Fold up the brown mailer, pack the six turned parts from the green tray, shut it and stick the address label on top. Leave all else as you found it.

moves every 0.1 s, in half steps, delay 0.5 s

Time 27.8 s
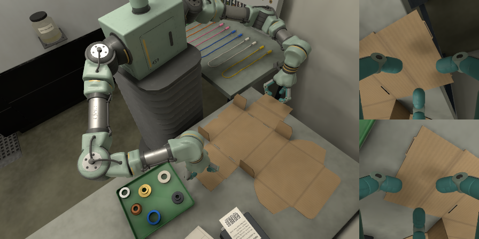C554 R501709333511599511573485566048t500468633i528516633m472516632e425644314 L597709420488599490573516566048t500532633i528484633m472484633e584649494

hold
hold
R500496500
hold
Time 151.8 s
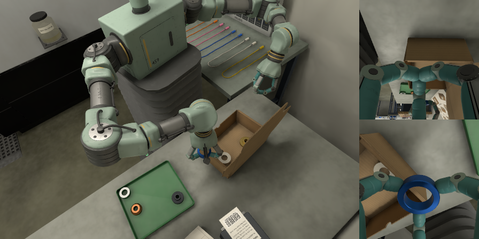C554 R509690346500600501413500549044t500470636i526515633m475515632e451614316 L567684406466588468592523467000t500507632i506497633m495497633e587637496

hold
hold
hold
R498498501
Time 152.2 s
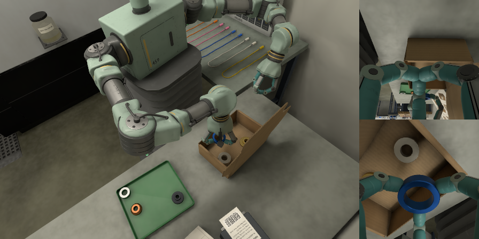C554 R523691359500600500420500559044t500470636i526515633m475515633e466616323 L567684406466588467592523467000t500507632i506497633m495497633e587637496

R498500501
R496516501498500501500t500524485
R496534499
R494558500
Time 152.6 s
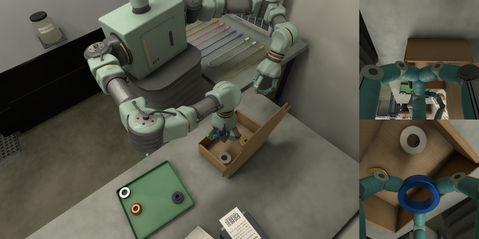C554 R525692361500600501421500561044t500470636i526515633m475515633e467617323 L567684406466588467592523467000t500507632i506497633m495497633e587637496

R495570497
R496578499
R498574499
R498564501
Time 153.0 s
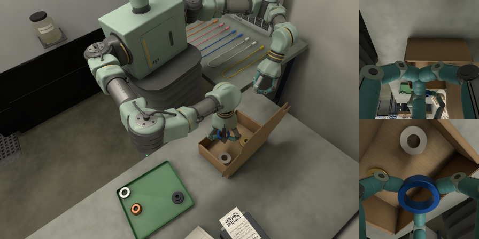C554 R525693361500600500421500561044t500470635i526515633m475515633e468617323 L567684406466588467592523467000t500507632i506497633m495497633e587637496

R496552501
R496540501
R496532501
R498524501
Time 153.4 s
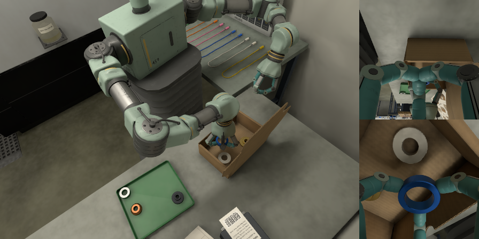C554 R525708361500600500421500561044t500470635i526515633m475515633e469628325 L567684406466588467592523467000t500507632i506497633m495497633e587637496

R498516501t500524485i474483483m525484483
R498508501
hold
hold
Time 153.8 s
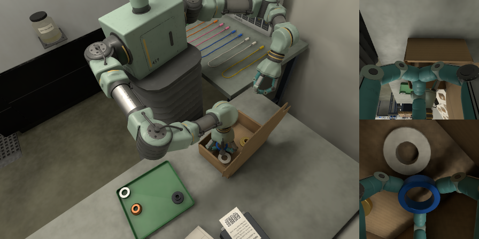C554 R525717361500600500421500561044t500470635i526515633m475516633e469634326 L567684406466588467592523467000t500507632i506497633m495497633e587637496

hold
R498494499t500513493i486490493m514491493
R498490499t500501500i499500500m501500500
R498486499t500498500i501500500m499500500
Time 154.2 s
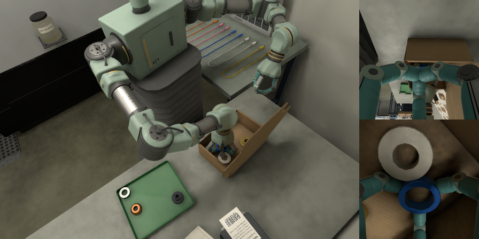C554 R525720361500600500421500561043t500470635i526516633m475515633e469636326 L567684406466588467592523467000t500507632i506497633m495497633e587637496

R496484501t500498500i502501500m498501500
R496480501t500497500i502501501m497501501
R496472501t500495504i505503505m495503505
R498450501t500496502i504502505m495502505
R498428501t500498501i502501503m497501503
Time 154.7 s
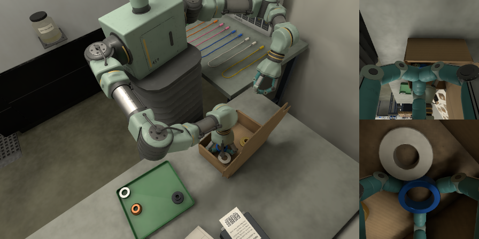C554 R525719361500600500421500561047t500469635i527517634m474517634e469635326 L567684406466588467592523467000t500507632i506497633m495497633e587637496

R498402501t500501499i499499500
R493392498i499499499
R477402486501504502500
R454428472501510502500t500499500
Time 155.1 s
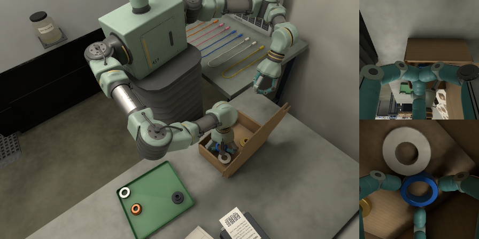C554 R525715361500600500421500561055t500465637i531519637m470518636e469633326 L567684406466588467592523467000t500507632i506497633m495497633e587637496

R427462453500518500500
R409486440500522500500
R398502431500524500500
R393506430500524500500
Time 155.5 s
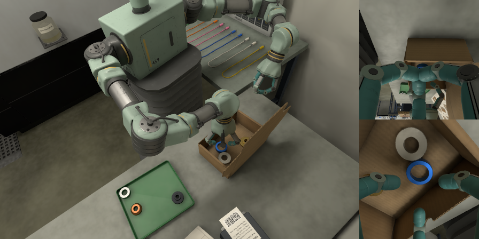C554 R525698361500600500421501561056t500465637i531518638m468519638e468623324 L567684406466588467592523467000t500507632i506497633m495497633e587637496

R394508432500526500500
R394506432501526502500
R396506431501526502500
R395506429500524500500
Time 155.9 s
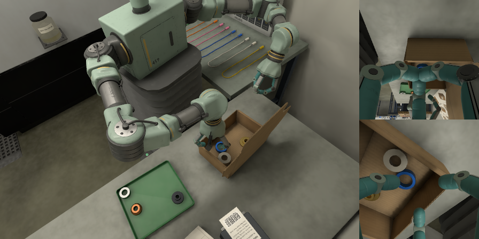C554 R509692351500600500430500571057t500464637i531518638m468519638e450617315 L567684406466588467592523467000t500507632i506497633m495497633e587637496

R396506431498524501500
R394506432498524501500
R396506431501526502500
R396506431500526500500e391498520
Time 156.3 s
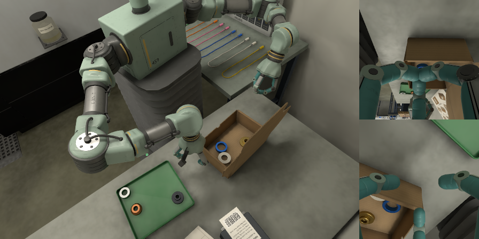C554 R493693339500600500440500580057t500464637i531518638m468519638e433618311 L567684406466588467592523467000t500507632i506497633m495497633e586637496

R396506431500526500500
R396504431498524501500
R396506431500524500500
R396506433500524500500
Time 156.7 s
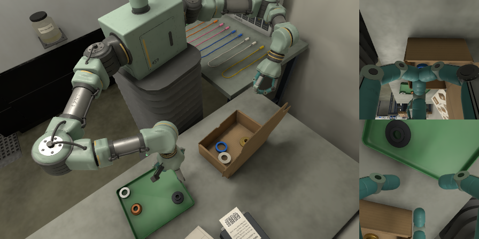C554 R472695325500600500455500589057t500464637i531518638m468519638e404618312 L567684406466588467592523467000t500507632i506497633m495497633e587637496

R398506432500526500500
R403504435499524502500
R422502448499520502500
R443502463498514501500
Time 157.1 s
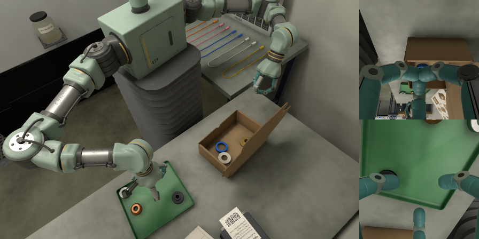C554 R455696313500600500468500595057t500464637i531518638m468519638e389618316 L567684406466588467592523467000t500507632i506497633m495497633e586637496

R470500482
R486498494
hold
hold
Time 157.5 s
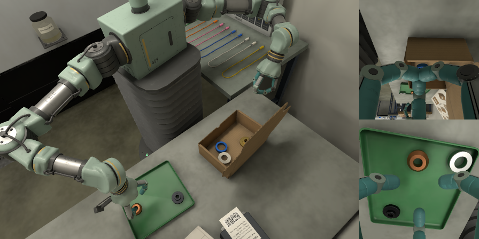C554 R437698301500600500483500599057t500464637i531518638m468519638e374619323 L567684406466588468592523467000t500507632i506497633m495497633e586637496

hold
hold
R501498502
R502498501
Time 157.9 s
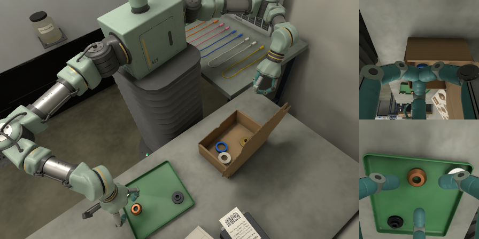C554 R431698297500600500488500599057t500464637i531518638m468519638e369620326 L567684406466588468592523467000t500507632i506497633m495497633e586637496

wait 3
R504510505t500502498i498499497m502498497
R511528509t500505499i494496498m507496498
R519552513t500501499i499499498m502499498
R524564516502500499500t500504500i495497498m506497498
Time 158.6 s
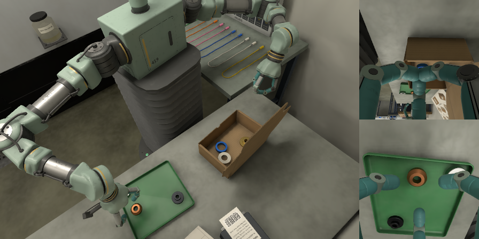C554 R432698297500600499488500599057t500464637i531518638m468519638e370620326 L567684406466588468592523467000t500507632i506497633m495497633e586637496

R519566515t500509497i488493495m512493495
R514556511t500500501i500500499m500500499e532514482
R506546507t500496500i505503501m495503501
R503538503
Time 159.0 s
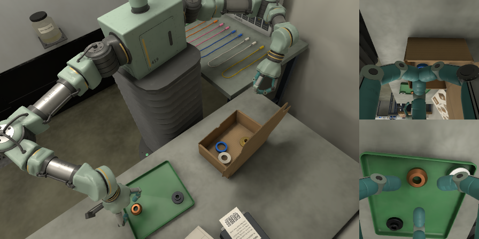C554 R433702298500600499488501599050t500467636i528516636m471516636e371620325 L567684406466588468592523467000t500507632i506497633m495497633e587637496

R499530502
R499522502
hold
R499502502
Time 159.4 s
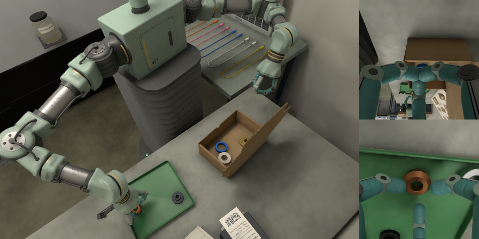C554 R436714300500600501488499599038t500471635i523513633m477513633e376623322 L567684406466588468592523467000t500507632i506497633m495497633e587637496

L499498502
Rm499500500
hold
R499500502t500505498i496498498m503498498
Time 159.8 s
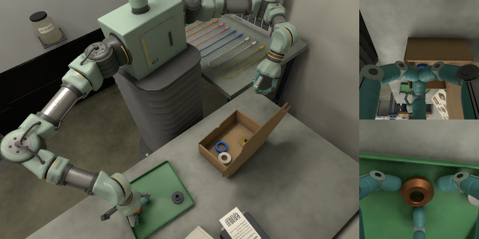C554 R436719300500600501488499599052t500466635i529517635m471517635e378625321 L567684406466588468592523467000t500507632i506497633m495497633e587637496

R499504502m504498498
R498506501t500503499i496498498
Rt500497501i497498499m503498499
R499502502i495497500m505497500
Ri500499500
Ri501500500m504497500
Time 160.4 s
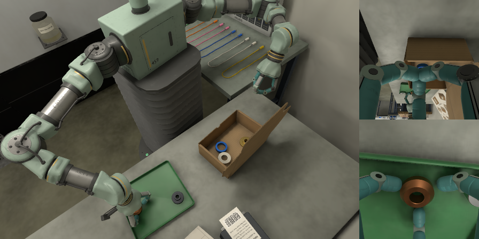C554 R436720300500600500488500599046t500469634i527516634m473516634e379625321 L567684406466588468592523467000t500507632i506497633m495497633e587637496

Rt500508497i490494494m510494494
Rt500516492i479488486m519489486
Rt500522488i472484478m525486478
Ri474485479m524486480
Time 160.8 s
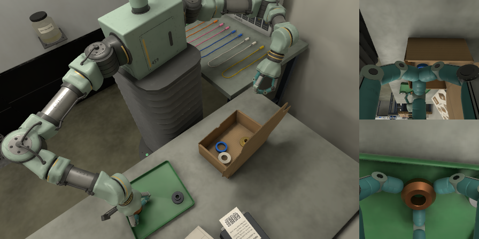C554 R436720300500600500488500599042t500468633i524514633m476513633e379625321 L567684407466588467592523467000t500507632i506497633m495497633e587637496

Rt500520490i474485480m524487482
Rm523487482
hold
hold
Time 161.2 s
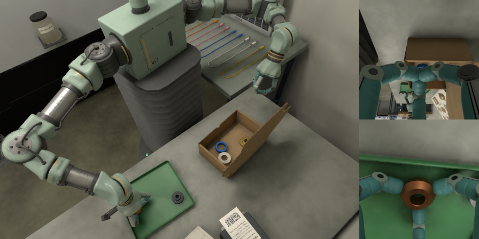C554 R436720300500600500488500599037t500470631i523513631m479512631e379626321 L567684406466588468592523467000t500507632i506497633m495497633e587637496

R501496502
R501490502
R501476502t500518490i477485482m522489484
R501460502t500515493i481487487m518491489
R506442505500502500500
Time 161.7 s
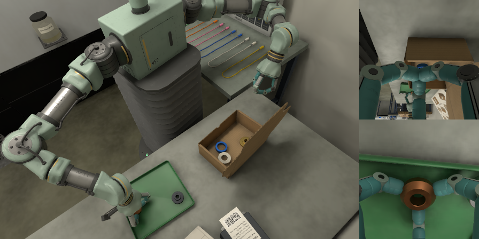C554 R436720300500600500488500599036t500471632i522514631m479511631e379626321 L567684406466588468592523467000t500507632i506497633m495497633e587637496

R514432512500504500500t500517491i479485484m520490486
R537434526500510500500t500519489i477484481m523488483
R561444544501516502500t500520489i476483480m524488482
R584452558501522502500
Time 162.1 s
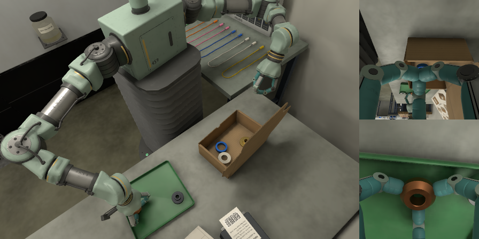C554 R436717300500600500488500599036t500471632i522514631m479511631e378625321 L567684406466588468592523467000t500507632i506497633m495497633e587637496

R595458565500524500500e571486466
R598460569500526500500
R597460571500526500500
R597462571500526500500
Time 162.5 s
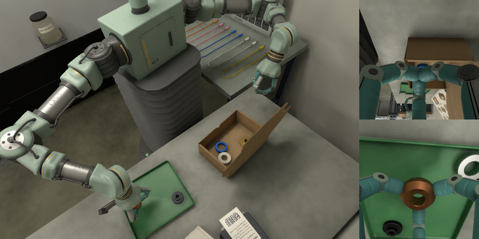C554 R440708303500600500492500600036t500471632i522513631m480511631e377622322 L567684406466588468592523467000t500507632i506497633m495497633e587637496

R597462571500524500500
R596462569500524500500
R596462569500526500500
R598462569500526500500
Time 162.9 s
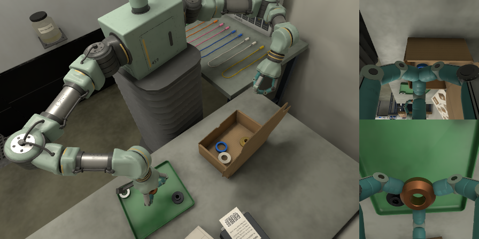C554 R457700314500600500507500600036t500471632i522513631m480511631e388620316 L567684406466588468592523467000t500507632i506497633m495497633e587637496

R598464571500526500500e620492495
R598472571502526499500e623498505
R598482571500526500500e622502511
R598492571499526498500e623512519
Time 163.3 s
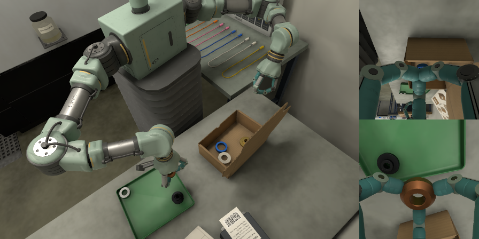C554 R475694327499600500523500597036t500471632i522513631m480511631e406620312 L567684406466588468592523467000t500507632i506497633m495497633e587637496

R599500573499526498500
R599504573501526498500
R599504573502526499500
R598506571500526500500
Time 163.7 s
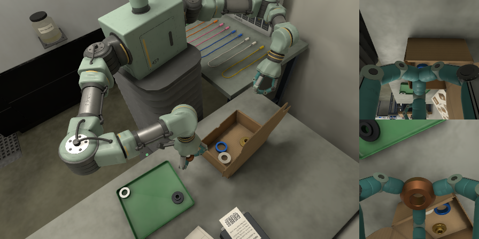C554 R496688341499600500541500591036t500471632i522513631m480512631e433619311 L567684406466588468592523467000t500507632i506497633m495497633e587637496

R598506571500526500500
R598506571499526498500
R598504571499526498500t500521488i476482481m522487484
R598504571499526498500
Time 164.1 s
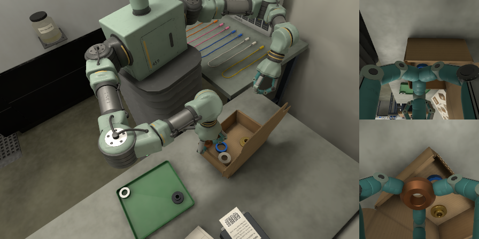C554 R514689354499600501555500583036t500471632i522513631m480512631e455622317 L567684406466588467592523467000t500507632i506497633m495497633e587638496

R593504566499526498500
R575502555499522498500
R553500538499514498500
R527498521499508498500
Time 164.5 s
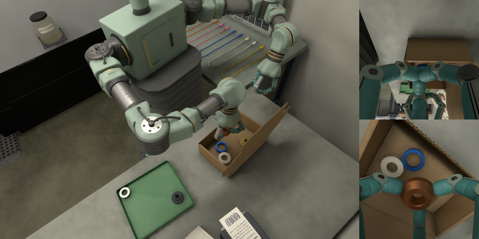C554 R531691365499600500567500574036t500471632i522513631m480512631e470625325 L567684407466588467592523467000t500507632i506497633m495497633e587638496

hold
hold
hold
hold
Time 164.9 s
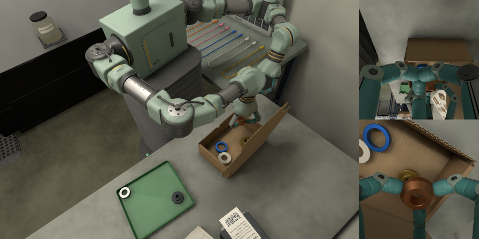C554 R548692378499600500578501563036t500471632i522513631m480512631e488627341 L567684407466588467592523467000t500507632i506497633m495497633e587638496

hold
hold
R496496499
R493496498
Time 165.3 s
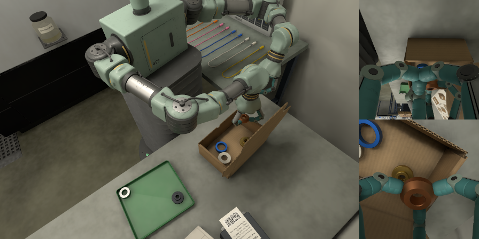C554 R550692379500600500579500561036t500471632i522513631m480512631e489628342 L567684406466588467592523467000t500507632i506497633m495497633e587638496

hold
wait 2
R496514501
R497534503
R497558503500498500500t500521486i477481480
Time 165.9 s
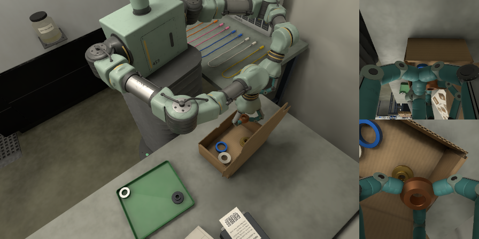C554 R549692378500600500579500562036t500471632i522513631m480512631e489628342 L567684407466588467592523467000t500507632i506497633m495497633e587638496

R497570503
R496578501
R496576501
R496564499
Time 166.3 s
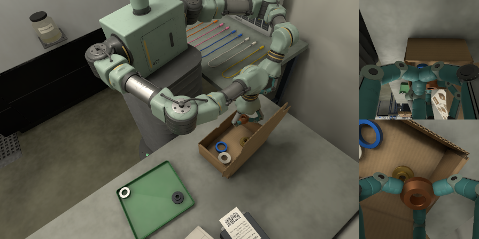C554 R549694378500600500579500562036t500471632i522513631m480512631e489628342 L567684407466588467592523467000t500507632i506497633m495497633e587638496

R496552501
R498540501t500521487i477482481m521487485
R499532502
R498524501
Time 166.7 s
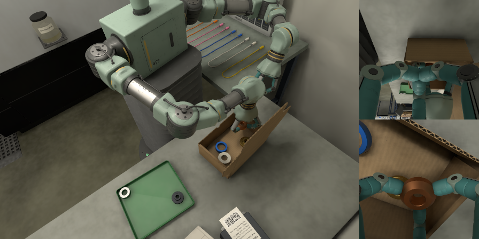C554 R549707379499600500578500562036t500471632i523513631m481512631e489636343 L567684407466588467592523467000t500507632i506497633m495497633e587638496

R498516501
hold
hold
hold
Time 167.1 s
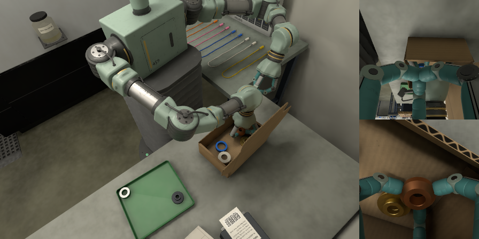C554 R549718379500600500578500562036t500471632i523513631m481512631e488645346 L567684406466588467592523467000t500507632i506497633m495497633e587638496

R496494501t500517491i481486487m516489490
R496490501t500506497i493494496m506496497
R496486501t500499500i500500501m500500501
R498484501t500499502i501501500m499501500
